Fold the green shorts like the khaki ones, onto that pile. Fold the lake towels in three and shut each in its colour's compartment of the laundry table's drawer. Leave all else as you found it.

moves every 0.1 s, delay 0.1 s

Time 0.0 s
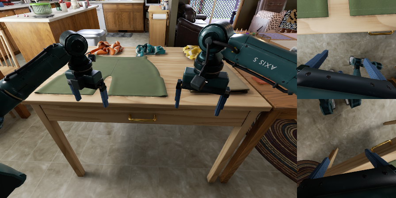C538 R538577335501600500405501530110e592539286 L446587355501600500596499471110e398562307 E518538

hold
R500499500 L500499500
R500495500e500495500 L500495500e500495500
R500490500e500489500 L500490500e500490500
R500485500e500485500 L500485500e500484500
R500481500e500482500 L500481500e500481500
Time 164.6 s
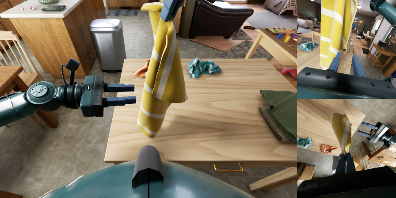C548 R510528333473591532424500435006e593504296 L491572320598512517517499401036e377564265 E500548

hold
hold
hold
hold
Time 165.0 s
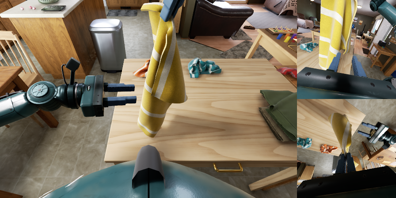C548 R510528333473591532424500435006e593504296 L491572320598512517517499402036e377564265 E500548

hold
hold
hold
hold
hold
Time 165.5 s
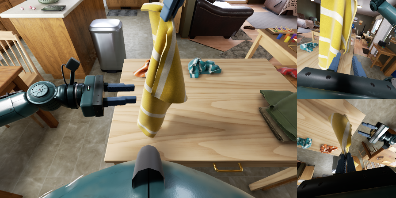C548 R510528333473591532424500435006e593504296 L491572320598512517517499402036e377564265 E500548

hold
hold
hold
hold
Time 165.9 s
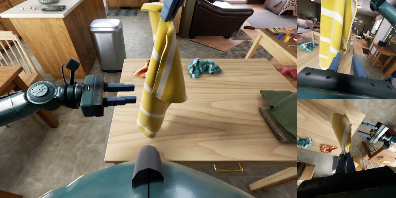C548 R510528333473591532424500435006e593504296 L491572320598512517517499402036e377564265 E500548

hold
hold
hold
hold
L503500501
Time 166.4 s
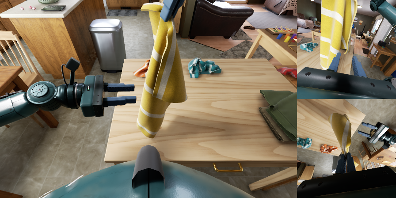C548 R510528333473591532424500435006e593504296 L491572320598512517517499402036e377564265 E500548

L506501502
L510502503
L513502503500499499500
L516501503
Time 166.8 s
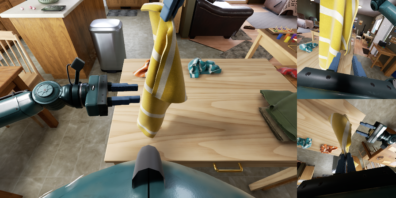C548 R510528333473591532424500435006e593504296 L494573321598512517517499402036e378565268 E500548

L518502504
L520502504
L520502503
L519501501500503501500e511497518
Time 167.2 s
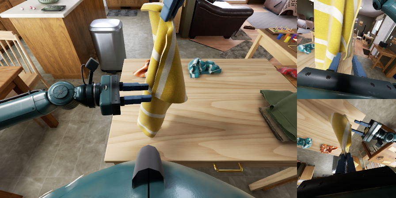C548 R510528333473591532424500435006e593504296 L502573322598511518518499402036e382567274 E500548

L518501500500506501500e514500518
L517502501500507501500e514503516
L516503501500506501500
L512501500500504501500
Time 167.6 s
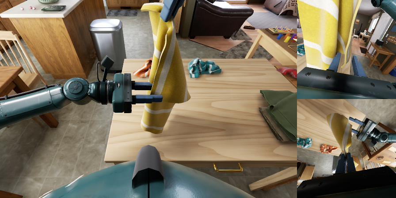C548 R510528333473591532424500435006e593504296 L510574323599512510510500400036e388567282 E500548

L507501499500503500500
L503501500500502500500
hold
hold
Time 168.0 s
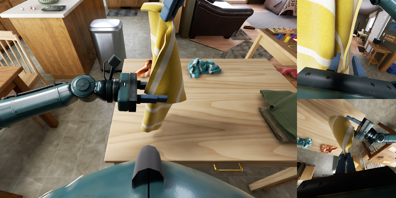C548 R510528333473591532424500435006e593504296 L513575323599513506506500400036e391568285 E500548

L500500499500500500464
hold
L500500500
hold
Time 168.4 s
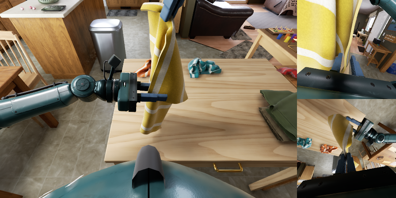C548 R510528333473591532424500435006e593504296 L513575323599513506506500400022e391568285 E500548

hold
hold
hold
hold
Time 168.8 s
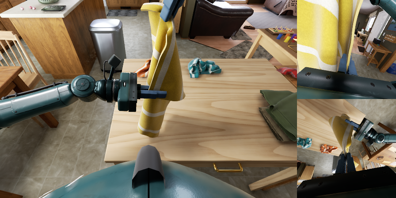C548 R510528333473591532424500435006e593504296 L513575323599513506506500400003e391568285 E500548

hold
hold
hold
hold
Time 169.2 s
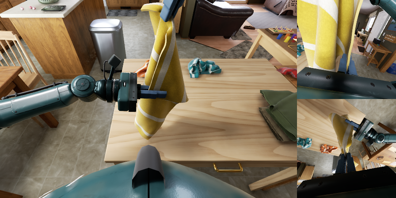C548 R510528333473591532424500435006e593504296 L513575323599513506506500400003e391568285 E500548

hold
hold
hold
hold
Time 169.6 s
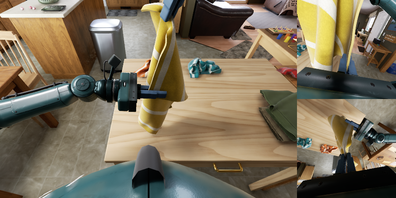C548 R510528333473591532424500435006e593504296 L513575323599513506506500400003e391568285 E500548

hold
hold
hold
hold
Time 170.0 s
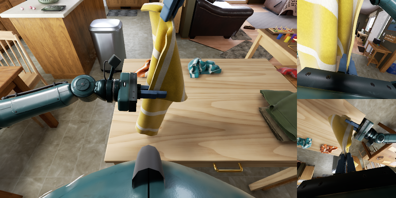C548 R510528333473591532424500435006e593504296 L513575323599513506506500400003e391568285 E500548

hold
hold
hold
hold
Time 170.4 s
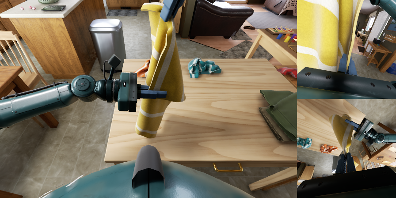C548 R510528333473591532424500435006e593504296 L513575323599513506506500400003e391568285 E500548

hold
hold
hold
hold
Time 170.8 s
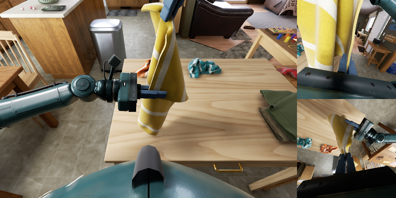C548 R510528333473591532424500435006e593504296 L513575323599513506506500400003e391568285 E500548

hold
hold
hold
hold
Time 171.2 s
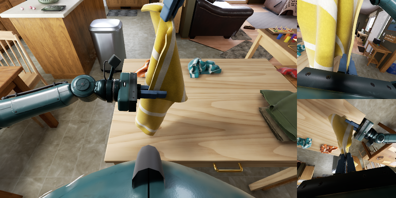C548 R510528333473591532424500435006e593504296 L513575323599513506506500400003e391568285 E500548

hold
hold
hold
hold
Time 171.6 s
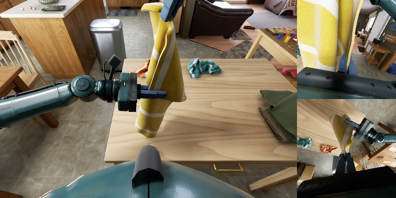C548 R510528333473591532424500435006e593504296 L513575323599513506506500400003e391568285 E500548

hold
hold
hold
hold
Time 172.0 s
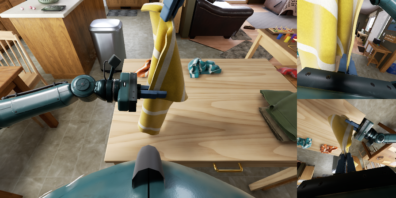C548 R510528333473591532424500435006e593504296 L513575323599513506506500400003e391568285 E500548

hold
hold
hold
hold
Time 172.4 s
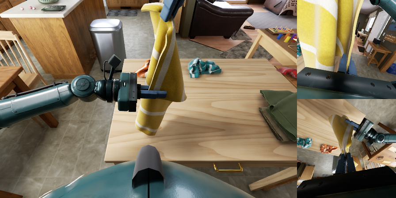C548 R510528333473591532424500435006e593504296 L513575323599513506506500400003e391568285 E500548

hold
hold
hold
hold
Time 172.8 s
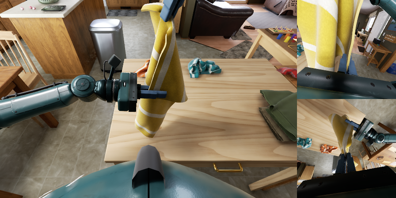C548 R510528333473591532424500435006e593504296 L513575323599513506506500400003e391568285 E500548

hold
hold
hold
R500500500499502500500 L498499500500500501500
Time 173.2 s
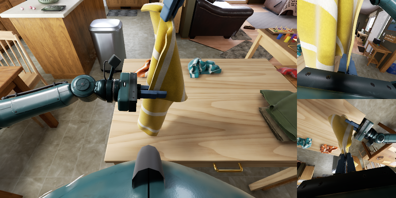C548 R510528333473591532424500435006e593504296 L513575323599513506506500400003e391568285 E500548

R501500501499504500500 L496499501500500502500
R501500501498506500500 L494499502500500504500
R502501502496508500500 L492498502500500505500
R502501502495511499500 L489497503500501505500
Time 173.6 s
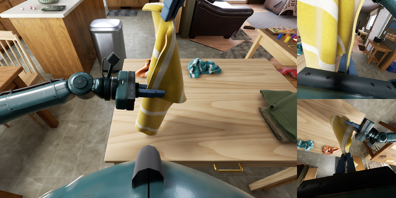C548 R510528334475592532419498441006e592503297 L511574323598517506506500400003e390566285 E500548

R502501502495512499500 L488497503499501506500
R503501503495513499500 L488497504499500506500
R503502503495513499500 L489497504500501507500
R503502504495513499500 L489497504500501507500
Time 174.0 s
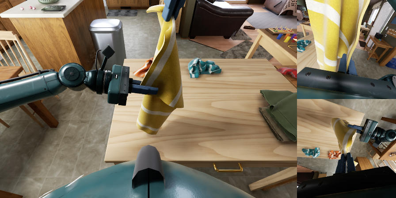C548 R511529335482594528410496457006e589501297 L506573325597525505505499400003e387560285 E500548

R502502504495512500500 L488496505500501506500
R502502504495512500500 L488496505500501506500
R503502503495513499500 L489496505500501507500e497485501
R503502503495513499500 L490496505500500507500e497484501
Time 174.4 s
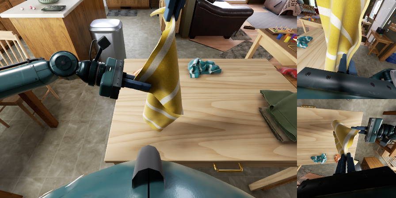C548 R512530336487596524403494475006e586500298 L501571327594535504504500400003e386554285 E500548

R503502504495513499500 L490496505500500506500e498486501
R502502504495513499500 L490496505500501506500
R502502505495512499500 L490495506499501507500
R502503505495512499500e493496501 L490495506499501507500
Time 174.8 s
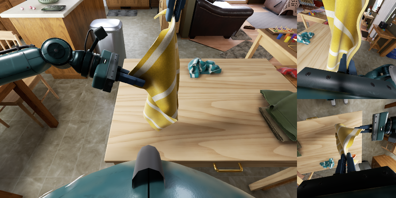C548 R513531338493598518400494494006e583499299 L496569329590543503503500400003e384548285 E500548

R502503505495513500500 L491495505500501506500
R502502504495513500500 L491495506500501506500
R502503504495513499500 L491495507500501507500
R502503505495513499500 L491494507500501507500
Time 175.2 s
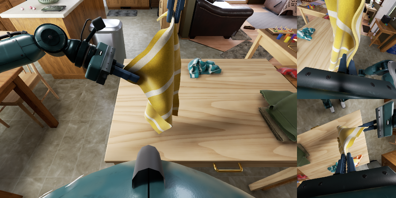C548 R514532340496599511401495514006e580499299 L492568332585552502502499400003e385544286 E500548

R502503506495512499500 L491495506500501506500
R502503505495512499500 L492495507500500506500
R501503505495513499500 L492495507500500506500
R502503505495513500500 L493495507500501507500
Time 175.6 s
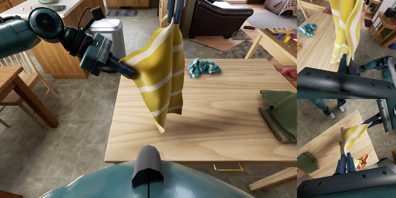C548 R515533342500600504405498532006e576499301 L489565334580560501502499400003e386540287 E500548

R502503506496513501500 L493495507500501507500
R502503506497513502500 L493495508500501508500
R501503505498513503500 L492494508500500508500
R501503506498512504500 L492494509500500508500
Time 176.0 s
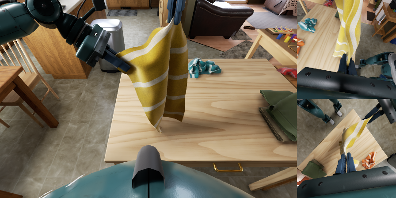C548 R515535345498600498413499550006e574500302 L485563338573568500501499400003e388536289 E500548

R502504506498513504500 L493494509500500508500
R502504507498513504500 L493494510500500508500
R502504507497513504500 L494494509500500508500
R501504507497513504500 L494493509500500508500
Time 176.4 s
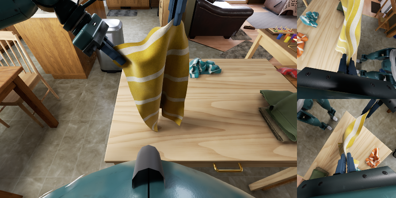C548 R516536347492600496425496566006e576502303 L482560342564577500501499400003e391532292 E500548

R501504507498513503500 L493493510500500508500
R501504508498513503500 L493493510500500508500
R502504508498513504500e503501500 L494492510500501509500
R502504508498513504500 L494492511500500509500
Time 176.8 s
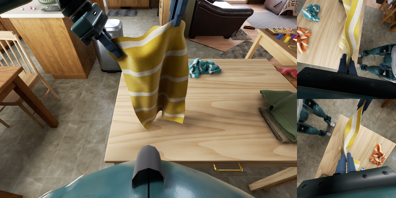C548 R516538351486599494439496579006e577504303 L479557346555584500501499400003e395528295 E500548

R502504508498513504500 L494492512500500508500e513485506
R501505508498513504500 L494492512500500508500
R501505508497513503500 L494492512500500508500
R501505509497513503500 L494492512500500508500
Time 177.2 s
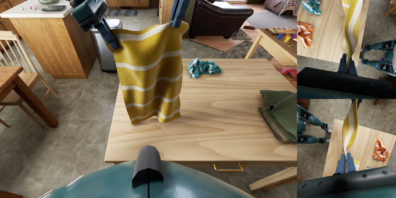C548 R517540354479598495456495590006e578505303 L476554351544590500502499400003e401522298 E500548

R501505510498513504500 L494491512500500508500
R501505509498513504500 L495491512500500508500
R501505509498513504500 L495491512500501509500
R501505509498513503500 L495491513501501509500
